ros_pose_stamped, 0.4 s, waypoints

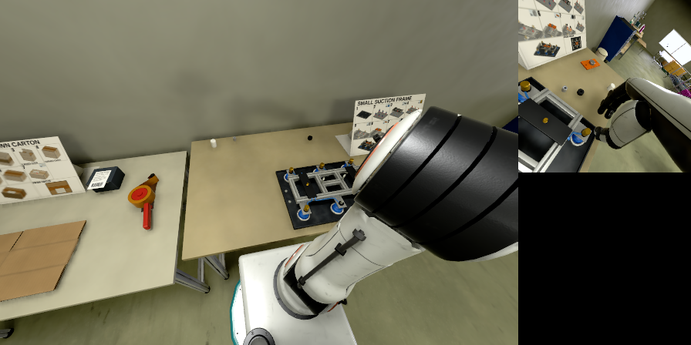R 307 -455 150, 0 0 -100, 11 -99 0, 30, tips 21 41 176, 34 92 178, 9 92 178, -14 57 93, -31 55 85. Base. Camera 15 142 725, 62 -12 -78, -19 -98 0
pose: {position: {x: 0.3071, y: -0.4554, z: 0.1501}, orientation: {x: 0.998, y: 0.056, z: 0.000, w: 0.001}}
gripper: {position: 0.0300}
thumb: {thumb_x: 0.0210, thumb_y: 0.0406, thumb_z: 0.1763}
index: {index_x: 0.0342, index_y: 0.0917, index_z: 0.1780}
middle: {middle_x: 0.0088, middle_y: 0.0921, middle_z: 0.1781}
ring: {ring_x: -0.0137, ring_y: 0.0571, ring_z: 0.0935}
little: {little_x: -0.0306, little_y: 0.0552, little_z: 0.0846}
base: {forward: 0.0000, left: 0.0000, turn_left: 0.000}

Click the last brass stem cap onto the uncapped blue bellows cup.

pose: {position: {x: 0.3072, y: -0.4556, z: 0.1499}, orientation: {x: 0.998, y: 0.056, z: 0.001, w: 0.000}}
gripper: {position: 0.0301}
thumb: {thumb_x: 0.0211, thumb_y: 0.0401, thumb_z: 0.1763}
index: {index_x: 0.0341, index_y: 0.0918, index_z: 0.1780}
middle: {middle_x: 0.0088, middle_y: 0.0920, middle_z: 0.1782}
ring: {ring_x: -0.0145, ring_y: 0.0567, ring_z: 0.0932}
little: {little_x: -0.0304, little_y: 0.0552, little_z: 0.0843}
base: {forward: -0.0116, left: -0.0488, turn_left: 0.013}
